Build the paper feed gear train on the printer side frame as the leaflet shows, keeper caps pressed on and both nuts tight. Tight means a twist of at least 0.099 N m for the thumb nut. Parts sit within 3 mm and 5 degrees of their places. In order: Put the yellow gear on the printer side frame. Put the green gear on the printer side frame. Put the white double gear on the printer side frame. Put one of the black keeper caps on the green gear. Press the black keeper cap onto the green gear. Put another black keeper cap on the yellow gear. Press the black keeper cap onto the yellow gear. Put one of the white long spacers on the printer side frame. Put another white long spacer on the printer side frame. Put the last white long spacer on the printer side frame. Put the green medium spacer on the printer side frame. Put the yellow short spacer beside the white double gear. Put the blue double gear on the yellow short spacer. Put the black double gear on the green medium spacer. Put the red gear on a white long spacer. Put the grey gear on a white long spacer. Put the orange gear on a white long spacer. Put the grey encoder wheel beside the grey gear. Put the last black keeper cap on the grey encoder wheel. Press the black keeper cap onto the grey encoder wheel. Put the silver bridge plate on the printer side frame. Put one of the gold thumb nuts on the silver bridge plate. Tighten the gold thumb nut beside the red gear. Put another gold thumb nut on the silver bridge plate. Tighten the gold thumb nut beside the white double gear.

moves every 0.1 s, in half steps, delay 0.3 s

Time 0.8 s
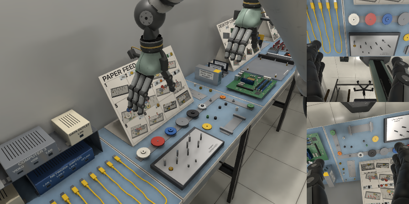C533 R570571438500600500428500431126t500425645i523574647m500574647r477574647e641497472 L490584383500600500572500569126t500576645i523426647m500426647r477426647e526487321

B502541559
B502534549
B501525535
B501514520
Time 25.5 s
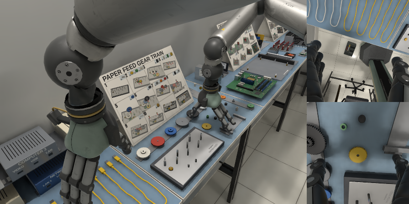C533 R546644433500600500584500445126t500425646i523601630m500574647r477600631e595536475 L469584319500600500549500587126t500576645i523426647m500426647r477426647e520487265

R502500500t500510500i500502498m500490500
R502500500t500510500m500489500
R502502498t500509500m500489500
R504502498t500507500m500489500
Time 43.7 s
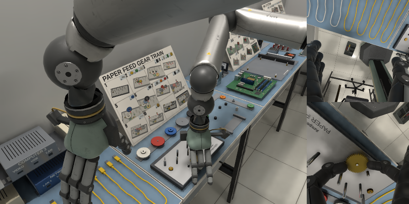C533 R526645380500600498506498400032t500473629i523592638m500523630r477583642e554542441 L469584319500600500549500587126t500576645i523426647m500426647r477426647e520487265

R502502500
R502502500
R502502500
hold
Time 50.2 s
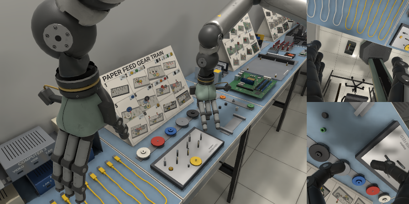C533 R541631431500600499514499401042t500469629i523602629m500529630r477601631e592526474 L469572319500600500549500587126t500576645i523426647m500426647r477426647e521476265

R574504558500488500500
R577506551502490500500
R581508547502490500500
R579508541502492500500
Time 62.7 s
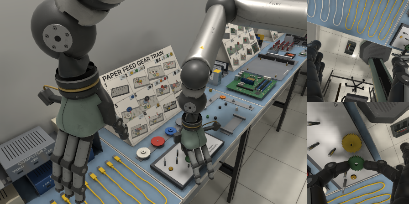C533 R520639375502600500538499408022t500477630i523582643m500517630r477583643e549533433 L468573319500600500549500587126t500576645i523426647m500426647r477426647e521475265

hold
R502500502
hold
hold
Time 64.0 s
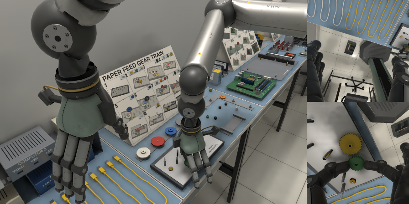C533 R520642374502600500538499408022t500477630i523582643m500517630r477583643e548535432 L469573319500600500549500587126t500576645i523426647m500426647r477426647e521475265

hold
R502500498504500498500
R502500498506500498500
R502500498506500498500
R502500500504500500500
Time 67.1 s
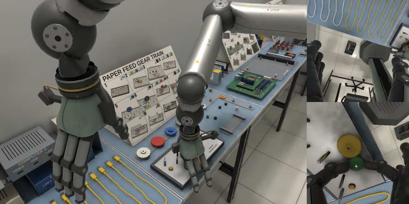C533 R519646374504600505538503408022t500477629i523582643m500517631r477583643e546537427 L469572319500600500549500587126t500576645i523426647m500426647r477426647e521475265

hold
hold
Rt500504499m500495498
hold
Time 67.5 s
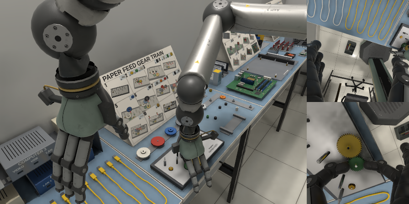C533 R519646374504600505538503408022t500477629i523582643m500517631r477583643e546538427 L469573319500600500549500587126t500576645i523426647m500426647r477426647e521475265

hold
Rt500502499m500497499
Rt500500499m500499500
Rm500501500
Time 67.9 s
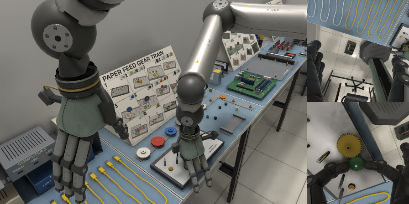C533 R519646374504600505538503408022t500477629i523582643m500517631r477583643e546538427 L469573319500600500549500587126t500576645i523426647m500426647r477426647e521475265

Rt500499500
Rt500498500m500502500
Rm500502500
Rt500498500i500506497m500504500r500506497
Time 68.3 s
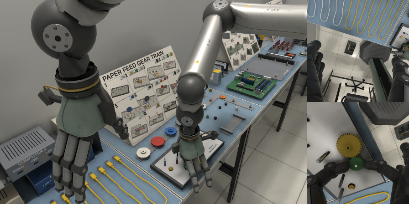C533 R519646374504600505538503408023t500476629i523582643m500517631r477583643e546537427 L469573319500600500549500587126t500576645i523426647m500426647r477426647e521475265

Rt500500501i500512493m500504500r500511493
Rt500501500i500516490r500513492
Ri500513491r500512492
Ri500509493r500509494
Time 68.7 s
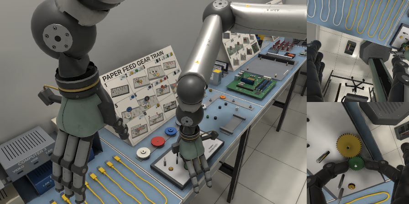C533 R519646374504600505538503408028t500475629i523587641m500520631r477587640e546538427 L469573319500600500549500587126t500576645i523426647m500426647r477426647e521475265

Ri500505495r500507495
Ri500504497
R502498502r500502498
R502494502
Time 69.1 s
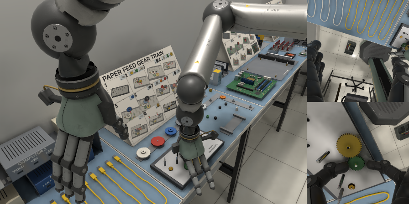C533 R519646374504600505538503408028t500476629i523600632m500522631r477599632e546538427 L469573319500600500549500587126t500576645i523426647m500426647r477426647e521475265

R502492502r500502498
R502490500r500503497
R504488500
R504484502
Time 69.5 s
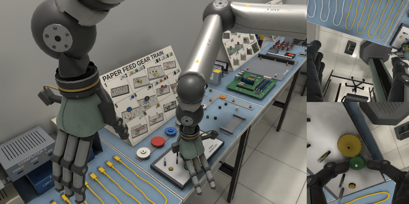C533 R519645374504600505538503408028t500476629i523603629m500522631r477600631e546537427 L469573319500600500549500587126t500576645i523426647m500426647r477426647e521475265

R502482502
R502482500
R502480500
R502478500
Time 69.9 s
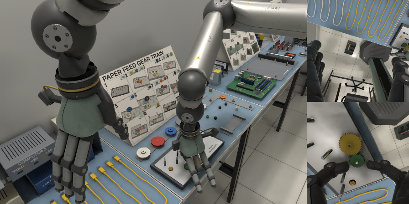C533 R519642374504600505538503408028t500476629i523603629m500522631r477600631e546535428 L469573319500600500549500587126t500576645i523426647m500426647r477426647e521475265

R502476502
R500476502
R494474504e502474496
R488476507e502464492
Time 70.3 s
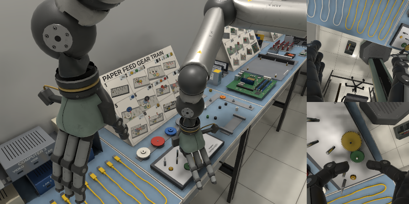C533 R519638374504600505538503408028t500476629i523603629m500522631r477600631e547533428 L469573319500600500549500587126t500576645i523426647m500426647r477426647e521475265

R483480511500504500500e502468492
R479488513500508500500
R475492516500512500500
R473498518498518502500
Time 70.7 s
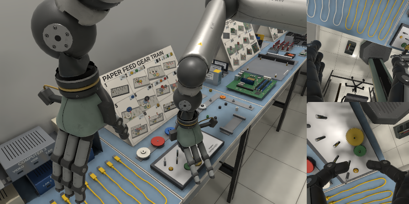C533 R517633376504600505537503407028t500476629i523603629m500522631r477600631e547526428 L469572319500600500549500587126t500576645i523426647m500426647r477426647e520475265

R469500518498522502500
R469500516498524502500
R471498516498526502500
R471498516498528502500
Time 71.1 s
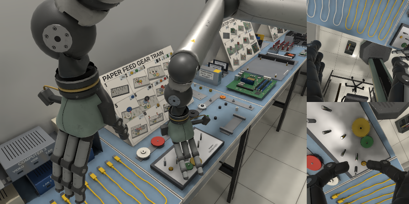C533 R511632379504600504527502404028t500476629i523603629m500522631r477600631e548526428 L468573319500600500549500587126t500576645i523426647m500426647r477426647e520475265

R469498518498530502500
R469500520498532502500
R469498518500534502500
R471498516500532502500
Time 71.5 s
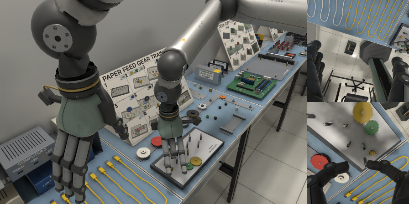C533 R504632382504600502508501400028t500476629i523603629m500522631r477600631e548529429 L469573319500600500549500587126t500576645i523426647m500426647r477426647e520475265

R471500516498532502500
R471500518498532502500
R471500520500532504500
R471500518500530504500
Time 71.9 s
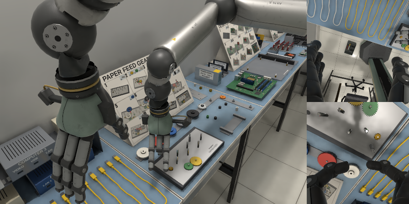C533 R497633386503600500483501401028t500476629i523603629m500522631r477600631e547531429 L468573319500600500549500587126t500576645i523426647m500426647r477426647e520475265

R473500516498526502500
R473500514498524502500
R473504516500524502500
R477508513500520502500
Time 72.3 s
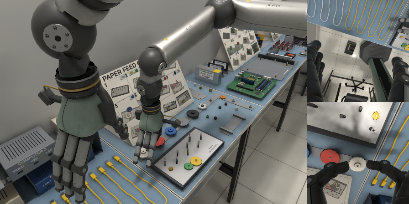C533 R490633389501600499461499408028t500476629i523603629m500522631r477600631e547534428 L469573319500600500549500587126t500576645i523426647m500426647r477426647e520475265

R483512513500516502500
R485516511500514504500
R489518509500514502500
R494520506500510502500
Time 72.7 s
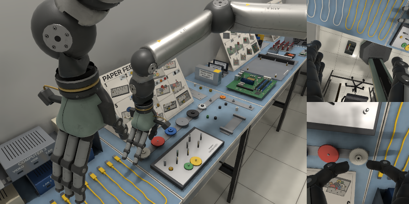C533 R484635392500600498446499416028t500476629i523603629m500522631r477600631e546537426 L468573319500600500549500587126t500576645i523426647m500426647r477426647e520475265

R496520504e495510490
R498518504
R500514502500500500500
R500514502
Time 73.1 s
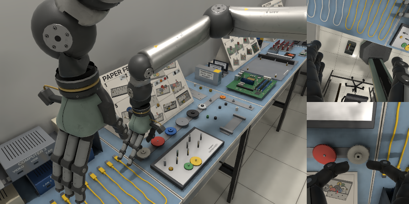C533 R481639394499600498439498421028t500476629i523603629m500522631r477600631e545540424 L469573319500600500549500587126t500576645i523426647m500426647r477426647e520475265

R500512502
R500510502
R500508502
R502506502
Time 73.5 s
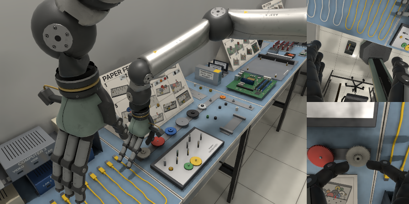C533 R480643394499600499439498421028t500476629i523603629m500522631r477600631e544543423 L469572319500600500549500587126t500576645i523426647m500426647r477426647e521475265

hold
hold
R502498500
hold
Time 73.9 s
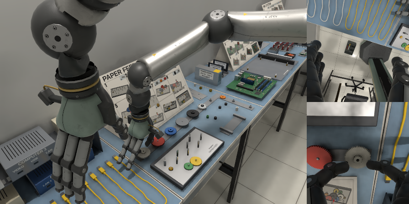C533 R480645395499600498439498421028t500476629i523603629m500522631r477600631e544544422 L468573319500600500549500587126t500576645i523426647m500426647r477426647e521475265

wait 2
R504500502
hold
R502504500
R502506500
R502510498
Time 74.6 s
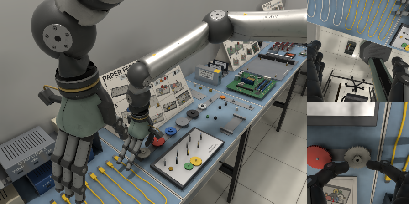C533 R480645395499600499439498421028t500476629i523603629m500522631r477600631e544544422 L469573319500600500549500587126t500576645i523426647m500426647r477426647e521475265

R502510500
R504508500
R502506500
hold
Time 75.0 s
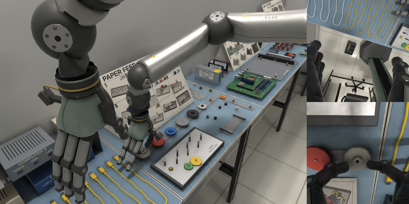C533 R479646394499600499439498421028t500476629i523603629m500522631r477600631e544545421 L469573319500600500549500587126t500576645i523426647m500426647r477426647e521475265

hold
R504498502
hold
hold
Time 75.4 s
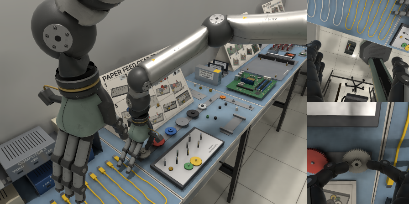C533 R479648394499600499439498421028t500476629i523603629m500522631r477600631e544546421 L469573319500600500549500587126t500576645i523426647m500426647r477426647e521475265

Rt500503500m500497500r500502498
Rt500505500m500495500
Rm500495500
Rt500504500m500495500
Rm500495500
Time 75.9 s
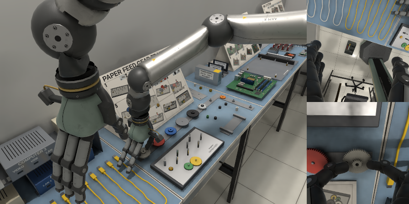C533 R479648394499600498439498421028t500476629i523603629m500522631r477600631e544546421 L469573319500600500549500587126t500576645i523426647m500426647r477426647e521475265

Rt500503500m500495500
Rt500503500m500495500
Rt500504500m500495500
Rt500499500m500499500
